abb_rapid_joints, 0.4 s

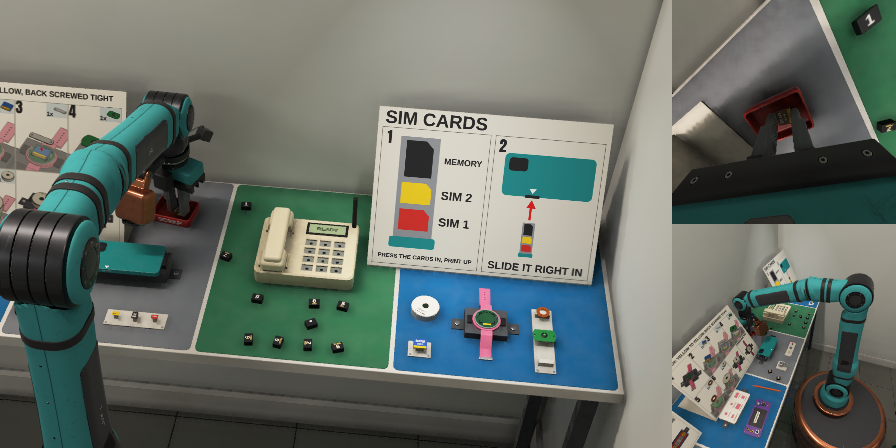R joints -22 1 111 0 68 -160, 604 220 26, 0 0 -100, 4 -100 0, 19. Camera -457 -722 1312, 63 35 -69, 50 -86 2
MoveAbsJ [-22.1,1.2,110.6,0.0,68.1,-160.0], vmax, fine, tool0;
g_MoveTo 19.3;

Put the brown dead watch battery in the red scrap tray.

MoveAbsJ [-22.0,1.4,111.2,0.1,67.2,-160.1], vmax, fine, tool0;
g_MoveTo 16.6;
